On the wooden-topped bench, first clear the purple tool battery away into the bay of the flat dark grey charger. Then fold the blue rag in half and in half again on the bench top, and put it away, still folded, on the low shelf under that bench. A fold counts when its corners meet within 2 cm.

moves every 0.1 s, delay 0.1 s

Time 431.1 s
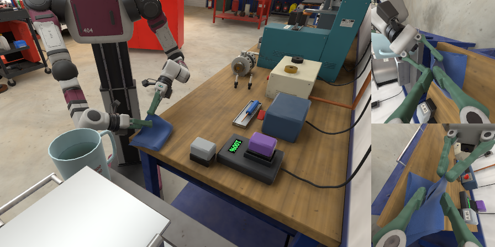C536 R463634428577544546563438453034e388584445 L465626435463560429494574567002e489602533

R495500504501498499500
R494500505501498498500
R493499505501497497500
R490499504501497497500
R488498503501498498500
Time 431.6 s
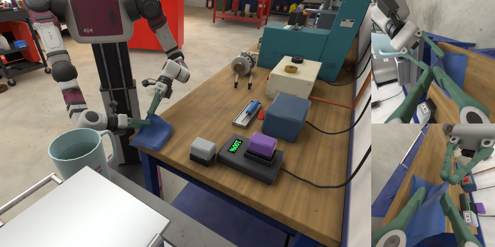C536 R461634430577542549563437455034e386586446 L465626435463560429494574567002e489602533

R486497500500499498500
R486497497499499498500
R489497495499500498500
R494496493498501498500
R498496492498501499500
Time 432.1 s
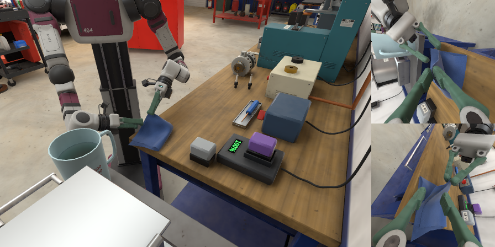C536 R453633429577539550561434457034e381590449 L465626435463560429494574567002e489602533

R500497492498502500500
R501498492498502500500
R502499493499502500500
hold
R500500499
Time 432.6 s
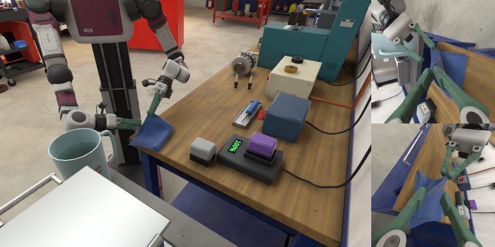C536 R454631425579540546560432457034e380589447 L465626435463560429494574567002e489602533

hold
R500500500
hold
R500500500499500501500
R502501500498499503500
R504503501496497505500
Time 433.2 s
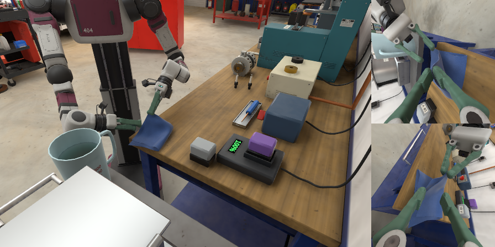C536 R454632425578543546561433458034e381589447 L465626435463560429494574567002e489602533

R506505501494496507500
R506506501494496508500
R505507501494496508500
R504507500494497508500
R503506499495498506500
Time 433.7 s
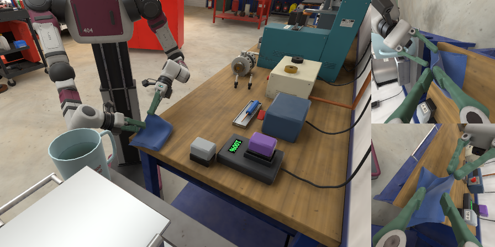C536 R457635425567558545573439470034e385586446 L465626435463560429494574567002e489602533

R501505499496499504500
R500505499496500503500
R500504500496500502500
R500503500498500501500
R500502500
